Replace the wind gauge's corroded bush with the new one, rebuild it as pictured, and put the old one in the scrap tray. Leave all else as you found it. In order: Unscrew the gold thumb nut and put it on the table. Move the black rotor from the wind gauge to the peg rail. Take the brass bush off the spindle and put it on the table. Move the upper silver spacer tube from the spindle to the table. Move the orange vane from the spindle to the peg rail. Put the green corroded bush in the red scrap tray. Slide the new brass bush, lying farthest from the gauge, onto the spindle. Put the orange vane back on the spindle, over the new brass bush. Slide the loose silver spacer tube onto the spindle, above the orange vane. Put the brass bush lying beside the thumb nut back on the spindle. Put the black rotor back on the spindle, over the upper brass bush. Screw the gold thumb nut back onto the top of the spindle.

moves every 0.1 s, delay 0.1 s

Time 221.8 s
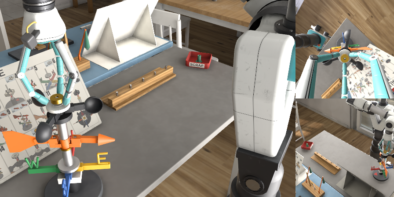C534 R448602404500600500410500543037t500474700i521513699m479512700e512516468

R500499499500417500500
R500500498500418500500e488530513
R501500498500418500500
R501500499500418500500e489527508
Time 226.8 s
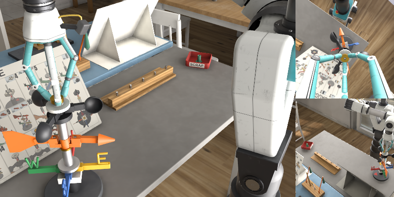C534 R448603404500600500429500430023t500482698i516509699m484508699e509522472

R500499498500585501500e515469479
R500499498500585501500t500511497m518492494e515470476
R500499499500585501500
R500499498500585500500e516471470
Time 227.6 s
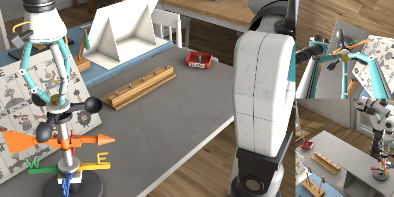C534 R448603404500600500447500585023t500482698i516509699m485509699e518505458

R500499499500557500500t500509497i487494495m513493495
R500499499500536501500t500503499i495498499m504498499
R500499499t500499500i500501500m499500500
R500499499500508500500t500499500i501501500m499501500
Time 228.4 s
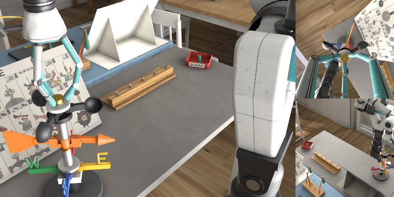C534 R448603404500600500518500598029t500479699i518510699m482510700e520501453

Rt500499500i502501500m497502500
Rt500499500
Ri501501500
Rt500499501
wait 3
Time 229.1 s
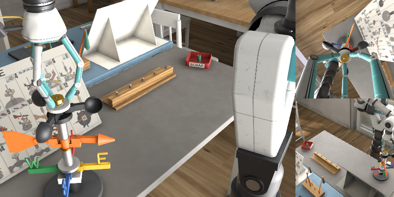C534 R448603404500600500518500598037t500475700i521513699m478512700e520501453

R500499499501484500500
R500499499501466500500
R501499499500446500500e488519525
R501500500500432500500
R501499499500424500500e485527530
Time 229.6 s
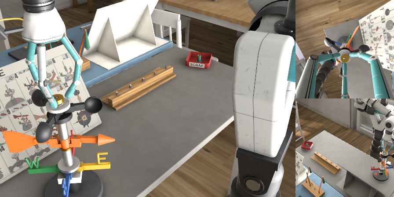C534 R448603404500600500491500600037t500475700i521513699m478512700e518504457

R500499499500420501500
R500499499500418500500e485530527
R500500499500418500500
R500500499500417500500e485531520
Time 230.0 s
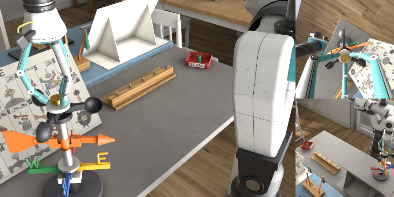C534 R448603404500600500421500562037t500475700i521513699m478512700e514512466

R501500499500417500500
R501499499500417500500e487530516
R501499499500418500500
R500499498500418500500e488529511
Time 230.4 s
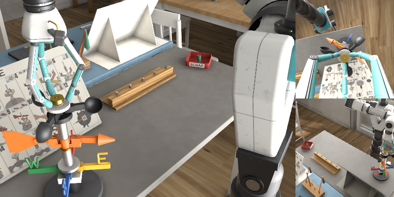C534 R448603404500600500402500480037t500475700i521513699m478512700e509521472

R500500498500418500500
R500500499501417500500e490527508
R501500499501417501500
R501499499501417501500
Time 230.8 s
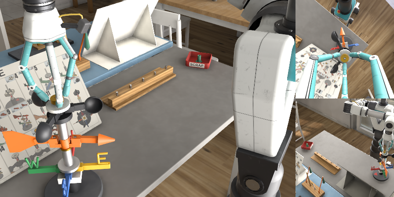C534 R448603404500600499443500418037t500475700i521513699m478512700e506530475

R501499498500417500500e491525504
R500499498500417500500
R500499498500418500500e493523503
R500499498501418500500
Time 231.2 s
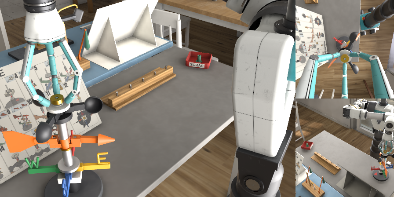C534 R448603404500600500526500404037t500475700i521513699m478512700e503538477

R500499499501417500500e495519501
R501500499501417500500
R500500499500417500500
R501500498500417500500
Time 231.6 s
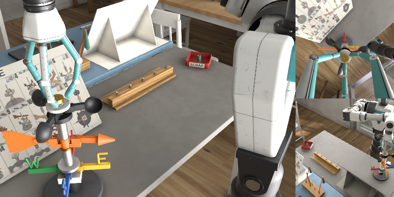C534 R448603404500600500595500468037t500475700i521513699m478512700e501544478

R500499498500419500500e499501501
R501499498500425500500
R500499498500436501500t500503500i498499500m503499500
R501499499500455500500t500506500i496498500m505497500e500504502
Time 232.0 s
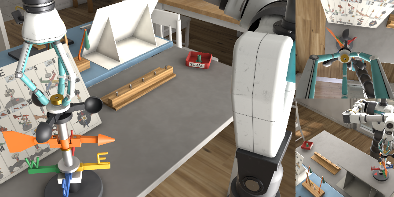C534 R448603404500600500591500542037t500475700i521513699m478512700e500547477

R500500499
Rt500504500i497498500m504498500
Rt500503499m504498499
Rt500507498i493496498m509495497
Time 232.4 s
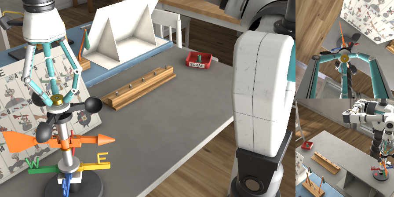C534 R448603404500600500561500579027t500480700i518511699m482510700e500548477

hold
Rt500508497i492495497m510494496
Rt500509497i491494497m511493496
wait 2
R501499499500513501500
R501499499500528500500
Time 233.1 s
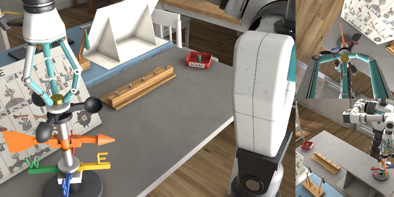C534 R448603404500600500561500579024t500482699i516510699m484510699e500548477

R501499499500550500500e503488500
R500499499500566500500
R500499499500577500500
R500499499500582500500m509491496e506480499
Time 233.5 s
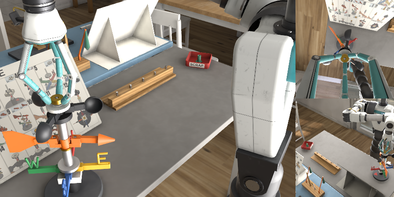C534 R448603404500600500592500540024t500482699i516509699m485510699e501545478

R500499499500584500500
R500499499500585500500e508476498
R501499499500585500500
R500499499500585500500t500509497i489495496m510491496e509475496
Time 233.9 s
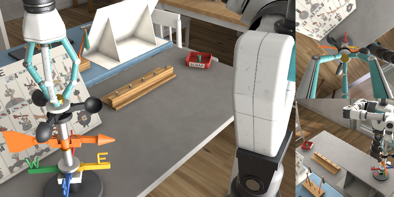C534 R448603404500600500589500455024t500482699i516509699m484510699e503539477

R501499499500585500500
R500499499500585500500t500511497i488493496m512490495e509474493
R500498499500585500500t500512496i486492495m514488494
R500498499500586500500i486491495m515488494e510473490
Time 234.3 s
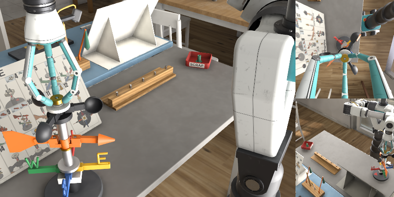C534 R448603404500600500521500402023t500482699i516510699m484510699e505531476

R501499499500586500500
R501499499500585500500e512471487
R501498499500585500500m514488494
R501498499500585500500e513469481
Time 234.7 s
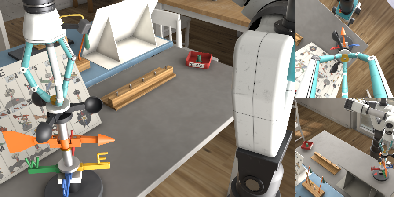C534 R448603404500600500446500416023t500482699i516510699m485510699e508523473

R501498499500585500500
R501498499500585500500e515469477
R500498499500585500500
R500498499500585500500e516470471
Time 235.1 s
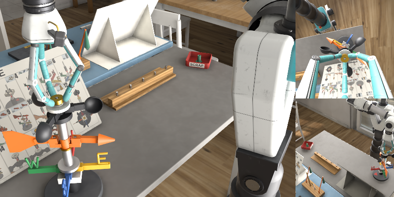C534 R448603404500600500400500500023t500482699i516510699m485509699e513514467

R500499499500585501500
R501498499500585501500e513478475
R501498499500585501500e506489486
R500498499500583500500
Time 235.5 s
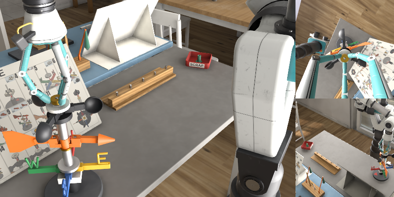C534 R448603404500600500438500578023t500482699i515509699m484509699e518505458

R500499499500572500500e502497494
R500498498500557500500t500510497i489494496m510490496
R500498498500536500500t500503499i497498499m504497499
Rt500499500i501500500m500501500
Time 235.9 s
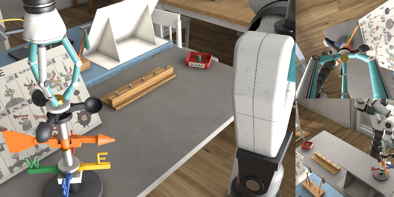C534 R448603404500600500507500600023t500482699i515510699m484509699e519503455

R501498499500508500500t500499500i502500500m499501500
R501499499t500498500i502501500
Rt500498500i502501500m498500500
Rt500497500i503502500m497501499
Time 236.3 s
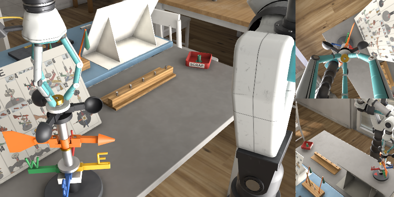C534 R448603404500600500518500598028t500480699i517510699m482511700e519502454

Ri502501500
Rt500497500i502501500m498501500
Rm498501500
Ri502501501m499501501
Rt500499501
hold
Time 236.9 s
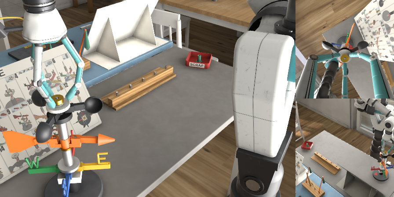C534 R448603404500600500518500598037t500475699i522513700m478513700e519502454

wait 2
R500499499500484500500
R500499499500466500500
R500499499500446500500
R500500499500432500500e485526529
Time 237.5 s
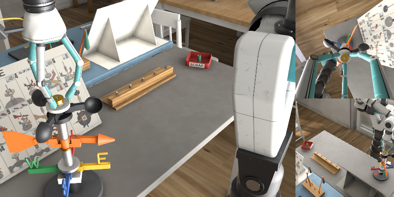C534 R448603404500600500499500600038t500475700i522513700m479513700e519503456

R501499499500424501500
R501499498500420501500e485529527
R501499498500418500500
R500499499500418500500e484532522
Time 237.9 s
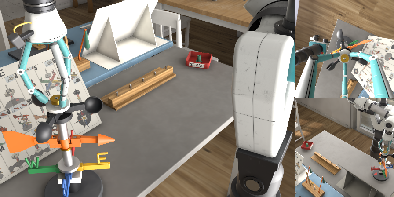C534 R448603404500600500429500570038t500475700i522513700m479513700e514511465

R500500499501417500500
R500500499500417500500e487530517
R501500499500417500500
R501499498500418500500
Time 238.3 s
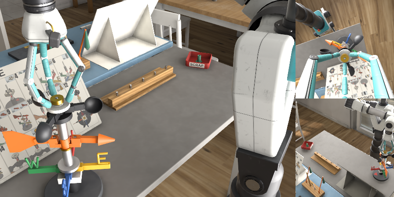C534 R448603404500600500400500490038t500475700i522513700m479513700e510521472

R501499499500418500500e489528511
R500499499501418500500
R500499499501417501500
R500500498500417500500e490526505
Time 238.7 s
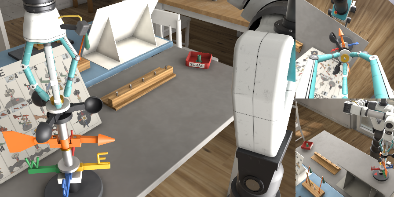C534 R448603404500600500443500418038t500475700i522513700m479513700e506529475

R500500498500417500500
R500500499500417500500
R501499498500417500500e492524503
R501499498500417501500
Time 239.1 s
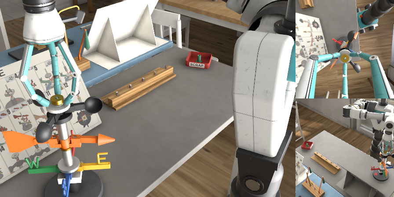C534 R448603404500600500516500401038t500475700i522513700m479513700e503537477

R501499498501418501500e493521501
R501500499501418501500e493519502
R500499499501418500500
R500500499501417500500e495518500
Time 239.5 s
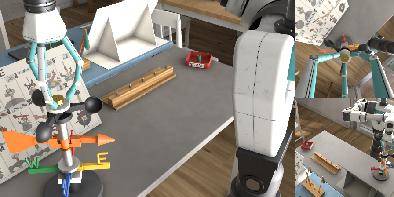C534 R448603404500600500591500458038t500475700i522513700m479513700e501544478

R500499498500417500500e498505499
R500500498500418500500e500500500
R501499498500425500500
R501499498500435500500t500504500i497498500m503498500
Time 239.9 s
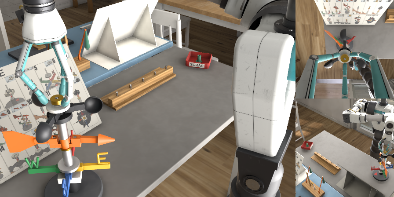C534 R448603404500600500591500542038t500475700i522513700m479513700e500547478

R500499499500455500500t500506500i495497500m505497500
Rt500506500i495497500
Rt500503499i497498499m502498499
Rt500507498i492495497m508495497
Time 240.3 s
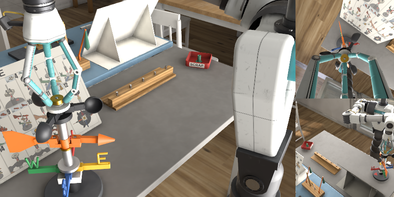C534 R448603404500600500562500579027t500480700i517510700m483510700e500549478

R501500498t500511496i487492495m514492495
Rt500510497i489493496m512493496
R501499498
Ri489494496m512493496
Rt500510497i488494496
hold
R501499498500502500500i487493496m513492496
R501499498500513500500m513492495
R501499499500528500500t500511497e502492500
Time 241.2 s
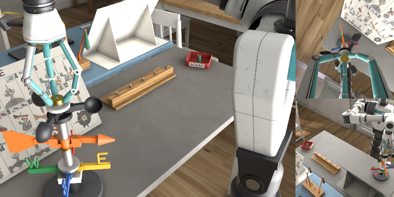C534 R448603404500600500561500579023t500482699i516509699m484510699e500549478

R501499499500548500500i486493495m513491495
R501499499500565500500i484494495m513490495
R501499499500576500500e504483499
R501499499500582500500
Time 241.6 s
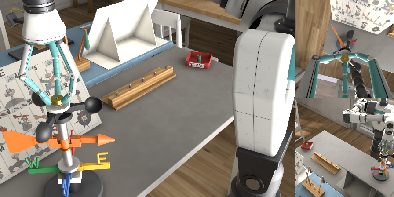C534 R448603404500600500587500549023t500482699i516508699m485510699e501546478

R501499498500584500500t500512496i483494494m514489494e507478499
R501499498500585500500
R500499498500585500500e507478497
R500499498500585500500i482494494m515488494
